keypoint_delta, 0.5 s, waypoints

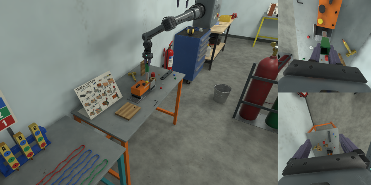R 488 352 2229, 0 100 0, 84 0 -55, 94. L 74 788 1637, 0 100 0, -84 0 54, 29. Base. Camera 1079, -1 57 82, 100 1 0

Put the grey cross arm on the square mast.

R500500500 L501511500524499483476499514 B500500500
